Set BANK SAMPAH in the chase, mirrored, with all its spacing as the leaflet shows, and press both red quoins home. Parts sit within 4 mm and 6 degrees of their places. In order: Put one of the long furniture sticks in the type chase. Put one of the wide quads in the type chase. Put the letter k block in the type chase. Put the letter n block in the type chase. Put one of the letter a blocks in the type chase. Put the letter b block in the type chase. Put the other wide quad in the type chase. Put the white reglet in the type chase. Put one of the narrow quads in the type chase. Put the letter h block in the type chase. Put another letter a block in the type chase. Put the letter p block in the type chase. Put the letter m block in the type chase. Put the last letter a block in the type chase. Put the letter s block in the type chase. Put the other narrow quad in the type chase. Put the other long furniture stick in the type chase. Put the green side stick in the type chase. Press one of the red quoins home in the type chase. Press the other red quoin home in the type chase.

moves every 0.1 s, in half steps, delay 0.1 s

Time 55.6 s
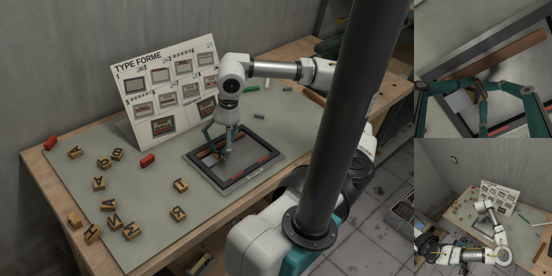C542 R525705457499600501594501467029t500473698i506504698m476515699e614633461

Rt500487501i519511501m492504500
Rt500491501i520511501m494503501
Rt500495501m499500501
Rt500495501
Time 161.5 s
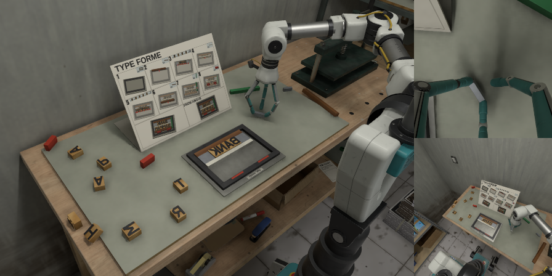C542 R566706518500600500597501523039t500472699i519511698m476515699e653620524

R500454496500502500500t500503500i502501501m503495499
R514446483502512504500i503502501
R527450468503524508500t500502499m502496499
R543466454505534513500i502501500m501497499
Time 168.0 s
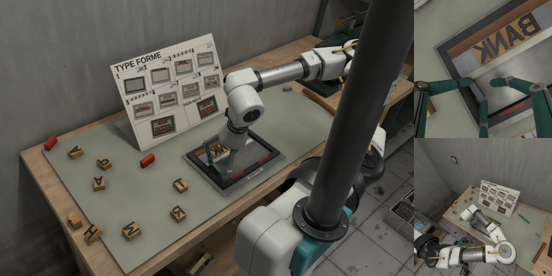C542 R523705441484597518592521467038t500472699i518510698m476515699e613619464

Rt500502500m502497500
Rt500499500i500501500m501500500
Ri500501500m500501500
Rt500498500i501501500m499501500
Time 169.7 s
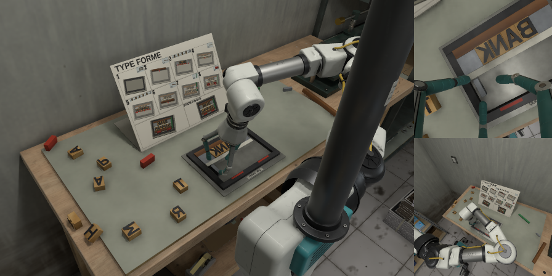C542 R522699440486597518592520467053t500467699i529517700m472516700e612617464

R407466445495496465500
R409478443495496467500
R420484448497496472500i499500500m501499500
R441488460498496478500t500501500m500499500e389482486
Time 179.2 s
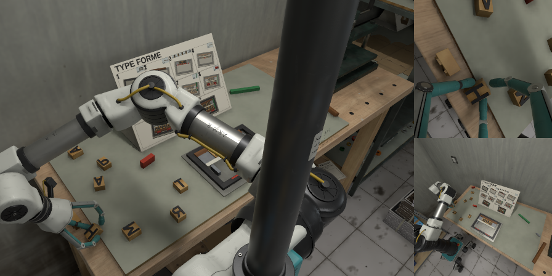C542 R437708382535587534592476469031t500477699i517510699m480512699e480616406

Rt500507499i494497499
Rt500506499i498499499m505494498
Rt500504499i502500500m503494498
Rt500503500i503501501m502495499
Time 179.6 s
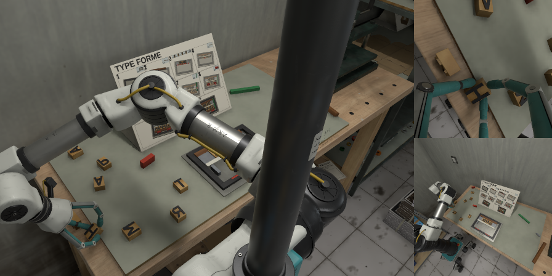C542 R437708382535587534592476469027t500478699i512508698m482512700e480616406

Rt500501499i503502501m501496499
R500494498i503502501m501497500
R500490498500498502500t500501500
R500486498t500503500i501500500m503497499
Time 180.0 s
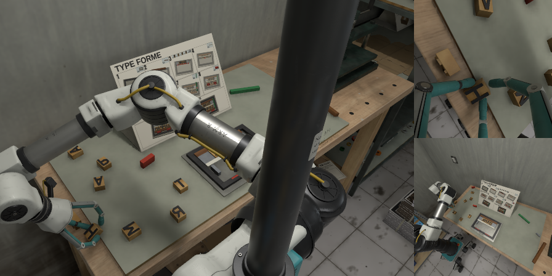C542 R437708382535587534592476469031t500477699i516509699m480511700e480616406

R500486498t500505499i497499499m506496498
R500486498500500500500t500504499i498499499m504497498
R500484498t500502499i500500501m503496499
R504470498i502501501m501496500
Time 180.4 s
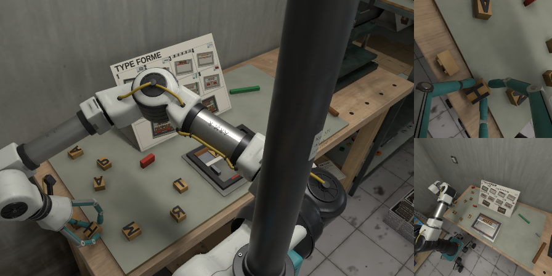C542 R437706382534588534592476470029t500477699i515509698m481512699e481614407

R510456503500502500500t500501500m501497500
R523442514495506506500i502501500
R537440530489514511500m502498499
R550454543484520517500
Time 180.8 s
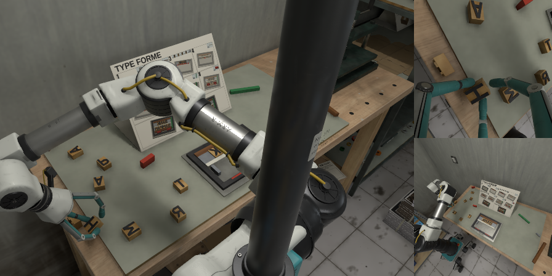C542 R438699383533588533592477468032t500476700i517510699m480511700e483611408

R560472548480526520500t500501500
R562488548482528522500
R562492546482530522500t500502499i499500500
R562494546484530525500e621500582
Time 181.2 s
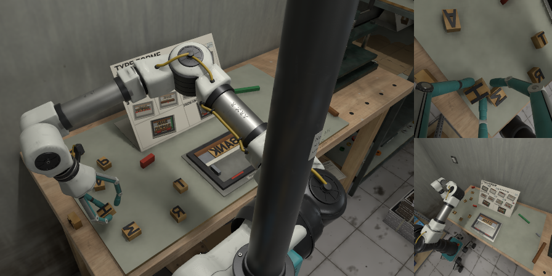C542 R447695390526595519589484457032t500476700i518510699m480511700e499607423

R562496544484532525500
R566496546486532525500t500504499i498498499m504496498
R568496545488534525500t500505499i496497499m506495498
R570496547492536523500
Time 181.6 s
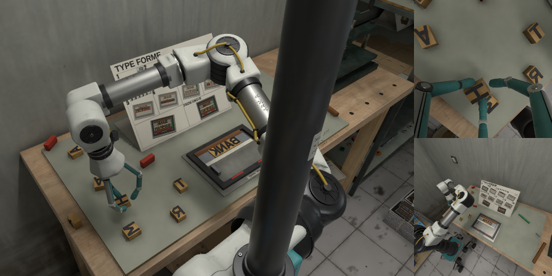C542 R457695397514599507582493443030t500477699i516509699m481511699e519607436

R574498547494540520500t500505499
R576498547495542516500t500503500i501500500m503495499
R580500550497544512500i502501500m502496499e634512523
R582500548499544508500t500502500i503502501m501496500
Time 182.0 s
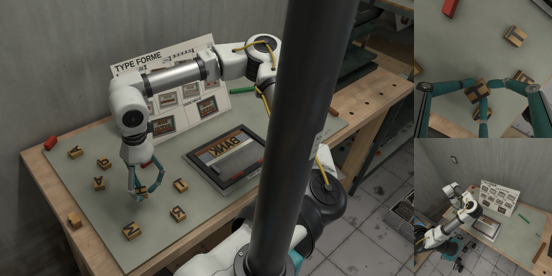C542 R469695406503600501567499426028t500477699i514508698m481512699e542610444

R584500548500544504500m501497500
R584500548500544502500t500501499i502501500
R584500550500546500500m502498499
R584500550500546498500t500501500i501501500e611516490
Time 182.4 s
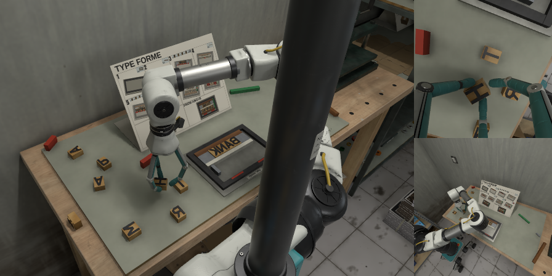C542 R482695414499600500546501411031t500477699i517509699m480511700e563612446

R584500550500546498500t500503500i499500500m503497499
R582500548500546498500t500506499i495498499m507495498
R584498548502546498500i496498499m506496498
R584498548502546498500t500504499i499499500m504495499e605524472
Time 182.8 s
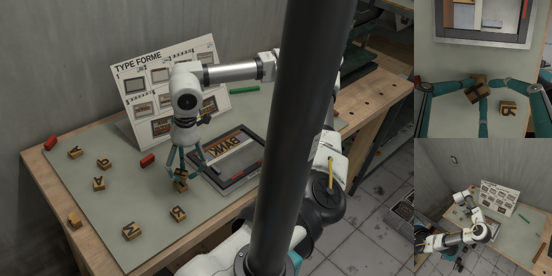C542 R496695423500600500521500402028t500478699i514509698m481512700e581615444

R586498548502546498500t500502499i502501501m502495499
R584500548500546500500
R582500550500546498500i502501500m501497499e596534463
R584500550500546498500t500502500i502501500
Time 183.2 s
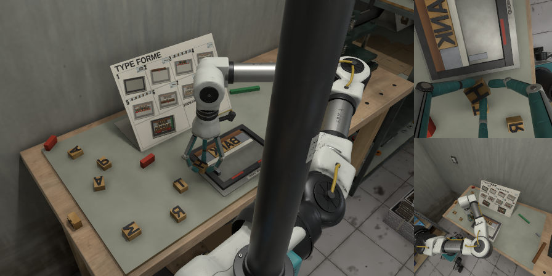C542 R510695432500600501494501400029t500477699i515509699m481511700e597619439

R582500548500546498500t500501500e584532458
R574502541500542498500t500502500m503497499
R565502536502536498500
R546510524502524498500
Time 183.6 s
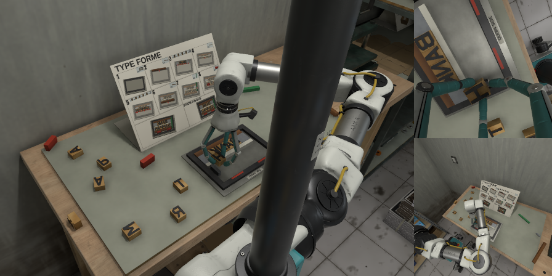C542 R523696441500600500469500405031t500477700i517510699m480512699e611625432

R529516517502516498500m502497499
hold
R504506500m502498500
Rt500501500
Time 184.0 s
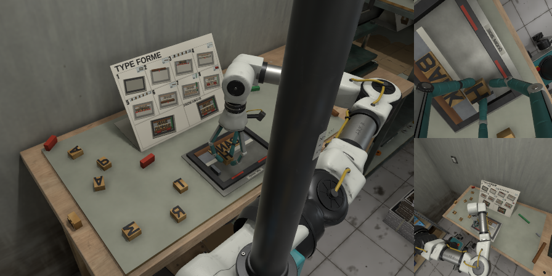C542 R528698444501600501460501408031t500477700i517510699m480512699e616628429

Ri501500501
hold
Rm501498499
R498498498500500502500
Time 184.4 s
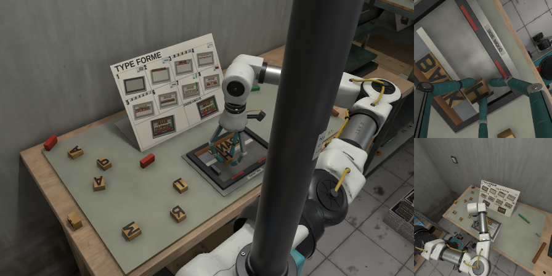C542 R528699444501600501460501408032t500477700i518510700m481512700e616628429

hold
R500502498500498502500
R502506496500498502500
R502514496500496502500
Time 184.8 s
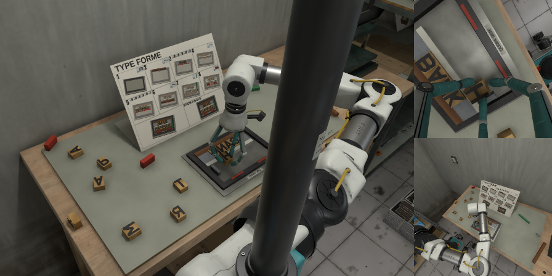C542 R528699444500600501461501408032t500477700i518510700m480512700e616628429

R502518496
R500522498
R498524498
R498522498
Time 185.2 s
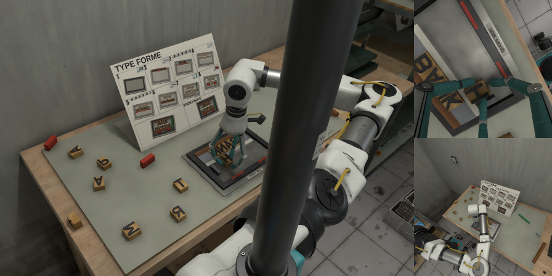C542 R528702444499600500462500407032t500477700i518510700m480512700e617629428

R498518500
R498512502
R496506502
R496500502
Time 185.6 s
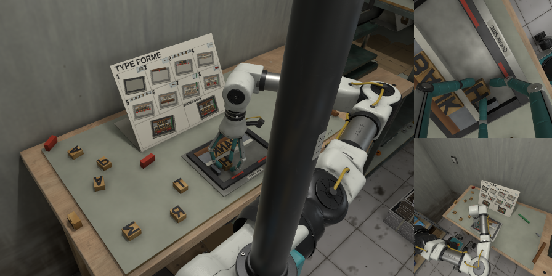C542 R528706444499600500462500408032t500477700i518510700m480512700e617630428

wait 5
R498498496
hold
hold
Rt500501500m501499500
Rt500501500m500501500
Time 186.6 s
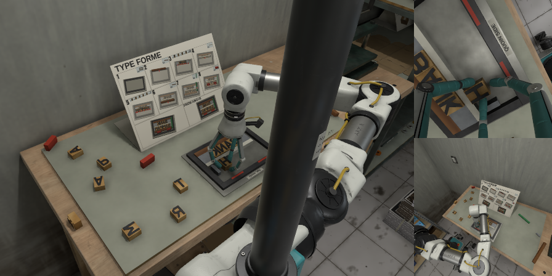C542 R528706445499600500462500408032t500477700i518510700m480512699e616630429

Rt500499500i501501500m499500500
Rt500498500i502501500m498500500
Rt500497500i503502500m498501500
Rt500497500i503502500m497502500
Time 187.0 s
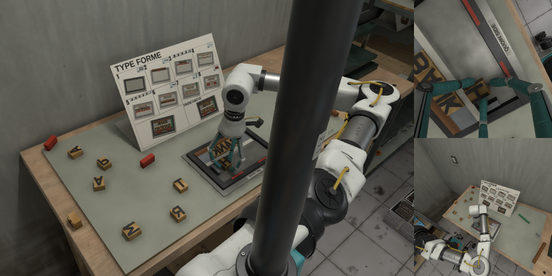C542 R528706445499600500462500408034t500475700i519511700m479512700e616630429

Rt500497500i505503500m497502500
Rm498501500
hold
hold
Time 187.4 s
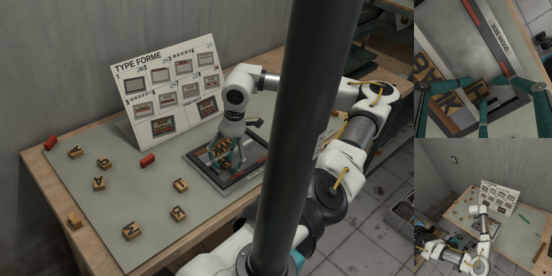C542 R528706445499600500462500407043t500472700i524514700m476514700e616630429

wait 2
R498478498
R494458497m499500500
R475442492502498498500
R449440485t500499500i501501500m499500500
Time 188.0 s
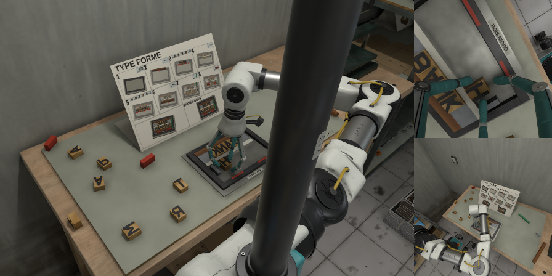C542 R527704445499600500462500408044t500471700i524514700m476514700e616629429

R420454478500496498500
R400472477500496500500t500498500i502501500m499501500e413450546
R388488473500494500500m499501500
R386496473500494500500m498501500
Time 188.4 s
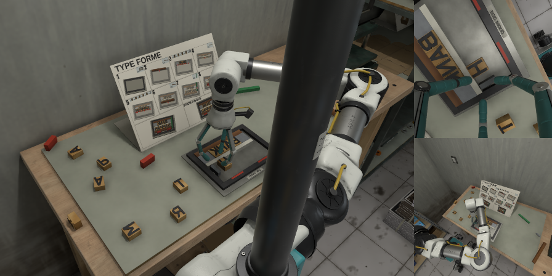C542 R517696442500600501464501407047t500470700i526515700m475515700e606623435

R384498471500494500500i501501500
R384498473500494502500t500498500i502501500m498501500
R384498471500494502500i501501500e389472526
R384496473500494502500i501501500
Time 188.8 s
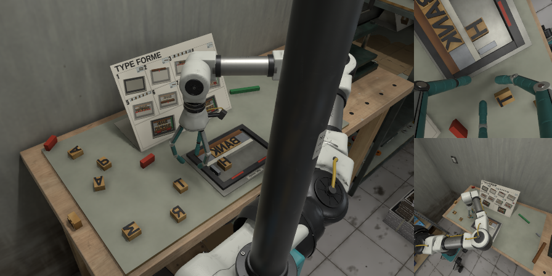C542 R498696438501600501467501406050t500469700i527516700m473516700e586616443

R384496471500494502500
R384496471500494502500t500499500i502501500m499501500
R386496471500494502500
R386496471502494502500t500498500m498501500
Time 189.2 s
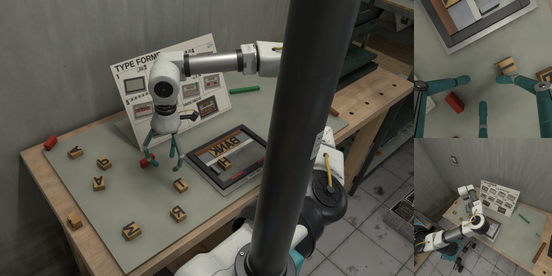C542 R478695434500600501470501405053t500467700i529517700m472516700e566611446

R386496471502494502500e390492494
R384496473502494502500i501501500
R384496471500494502500t500499500m499501500
R384498471500494502500t500498500i502501500m498501500
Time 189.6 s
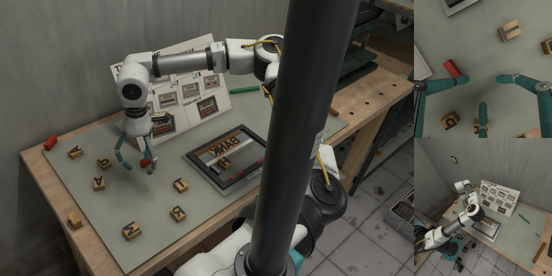C542 R459695430500600501474501404057t500465700i530517700m470517700e546610445

R384498473500494502500
R388496473502494500500
R398496474502494500500
R412496478
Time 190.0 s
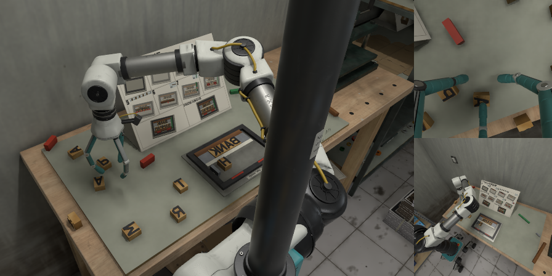C542 R440695426500600500477500403060t500464700i531518700m468518700e527611441

R431498482500496502500
R451498487
R471496491
hold
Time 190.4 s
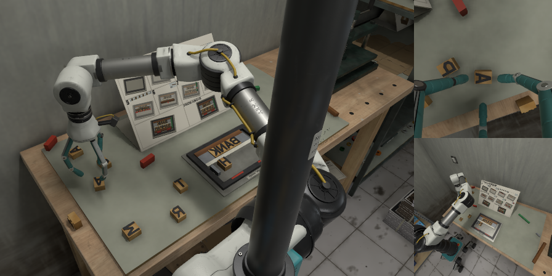C542 R427695423500600500479500402060t500464700i531518700m468518700e515612436

hold
hold
hold
R500508496502500500500
R500520496
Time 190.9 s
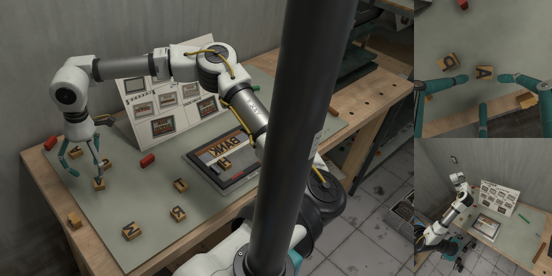C542 R425695423500600500480500402060t500464700i531518700m468518700e514612435

R503540494e498514502
R502552496
R502554496
R500546496
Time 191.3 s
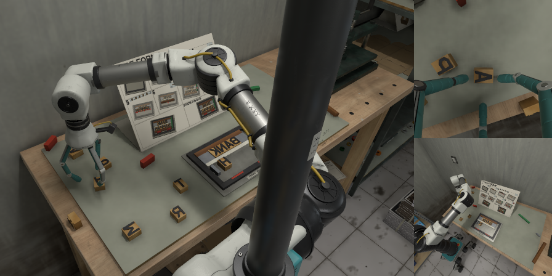C542 R425701423500600501480501402060t500464700i531518700m468518700e513614436

R500536496
R500526496
R500516496
hold
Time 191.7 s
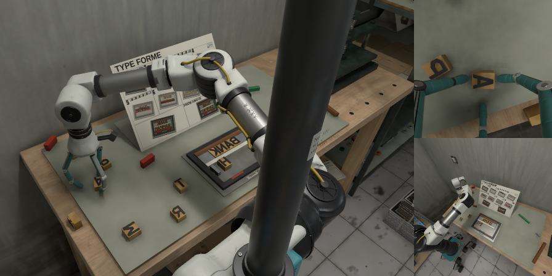C542 R425708422500600501480501402060t500464700i531518700m468518700e513617436

hold
hold
Rt500504500i497498500m503498500
Rt500506500i495497500m505497500
Rt500506500
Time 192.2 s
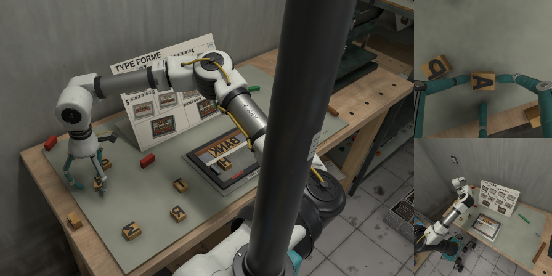C542 R425708422500600501480501402056t500466700i530517700m470517700e513618436

Rt500506500i495497500m505497500
Rt500506500i495497500m505497500
Rt500502500i499499500m505497500
Rt500501499m505497499
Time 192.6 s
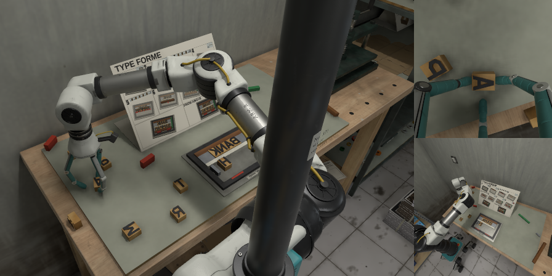C542 R425708422500600501480501402044t500472700i525516700m477513700e513618436

Rm505497500
Rm504497500
Rm504498500
Rm505498500
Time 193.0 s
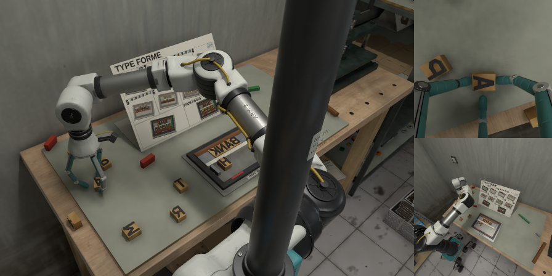C542 R425708422500600501480501402040t500472700i526516700m482510700e513618436

Rm504498500
Rm504497500
Rm504497500
Rm504498500
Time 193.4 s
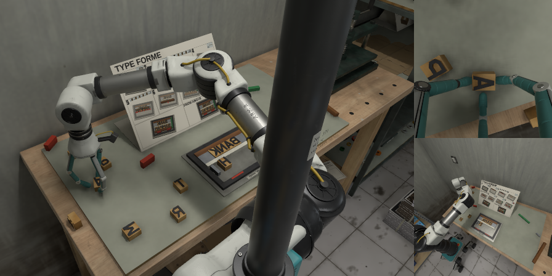C542 R425708422500600501480501402036t500472700i526516700m488507699e513618436

Rm504498500
Rm504498500
Rm504498500
Rm504498500
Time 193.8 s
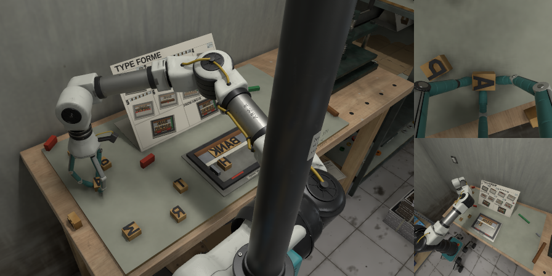C542 R425708422500600501480501402032t500472700i526516700m493504699e513618436

Rm504497500
Rt500505499i494496498m504497498
Rt500508498i489493497m507496496
hold
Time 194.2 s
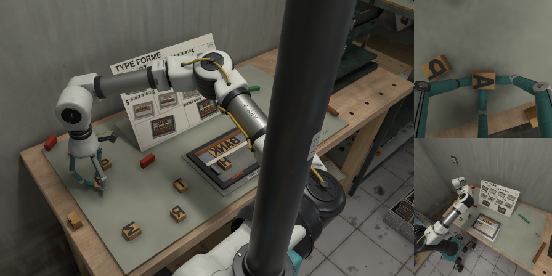C542 R425708422500600501480501402028t500473699i525515700m497502699e513618436

Ri491493498m504498498
hold
R500496498i492493498
R500492498
R500488498
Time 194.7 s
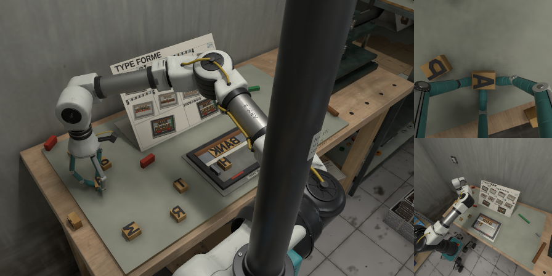C542 R425708422500600501480501402026t500473699i524516699m497501698e513618436

R500486496
R500486496i493492497
R500486496
R498478498
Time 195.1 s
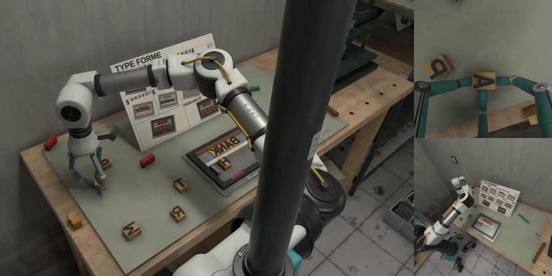C542 R425706422500600501480501402026t500473699i524515699m497501698e513617436

R498462498
R506448499500494500500
R520438502498484500500
R534446505498472500500i493491498m503499499
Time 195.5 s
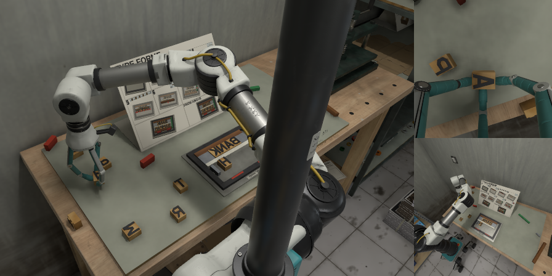C542 R426701423500600501481501402026t500473699i525515699m497501698e514615436

R543464510498462500500
R547482510498456498500
R549492513496454498500
R549496511496454498500
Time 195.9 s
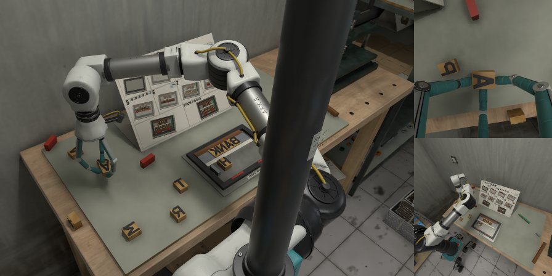C542 R433695424500600500502500400027t500473699i525515699m498502698e520612438

R551498513498456498500
R551500513498454498500
R549498513498454496500
R549498513498454496500
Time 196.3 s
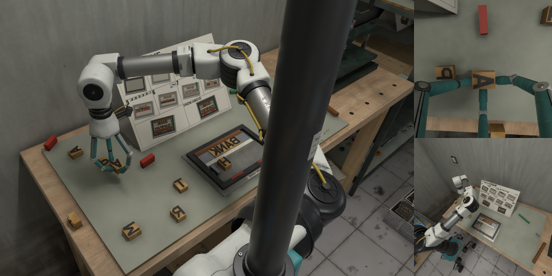C542 R442695426501600498528498404027t500473699i525515699m498502698e528613441

R549498511498456496500
R549500511498456498500
R549500511498456498500
R549498513498454498500e541500510
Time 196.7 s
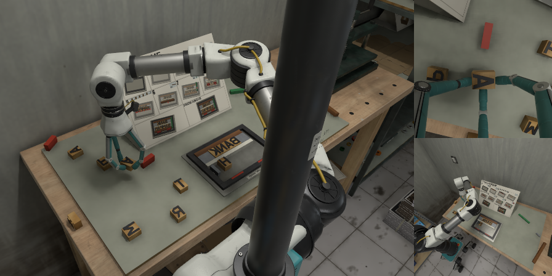C542 R450695429503600498552496415027t500473699i525515699m498502698e535614444

R549496513498454496500m501499500
R549496511500454496500
R549500509500454496500
R547500510500454496500
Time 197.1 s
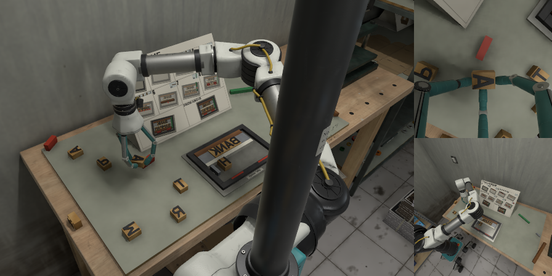C542 R459695431505600498573495432027t500473699i525515699m497502699e541614445

R547496510500454496500t500505499i495494499m499500500
R549496511500456496500
R549496511500456496500i493493498
R549498511500456496500t500504499i494494498m503499498
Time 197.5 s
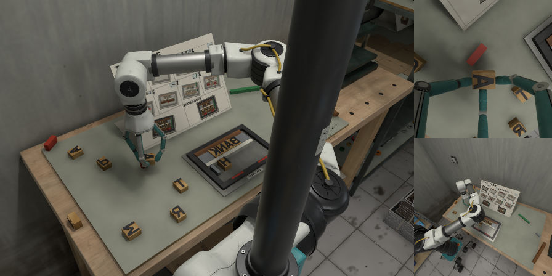C542 R467695433508600500588493453028t500473699i526515700m496502699e548614446

R549498511500454498500
R549498511500454498500m501500500
R551498511500454496500
R551498509500454496500
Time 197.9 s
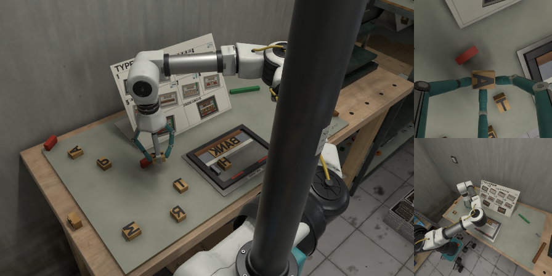C542 R476695436508600502597492477027t500473699i525515699m497502698e556615447

R549498511502456496500t500505499m502498499
R549496509502456496500
R549496509502456496500
R549498511502454496500
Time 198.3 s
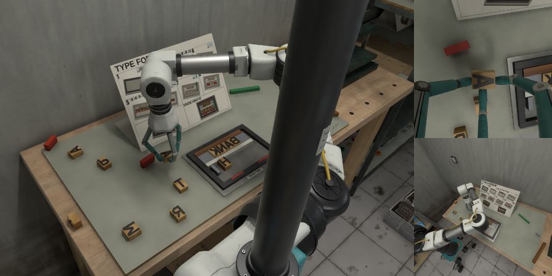C542 R485695438509599505599490503027t500473699i525515699m497501698e564616447

R549498511502454498500
R549498511502454498500
R551496511502454498500
R551496509502454496500
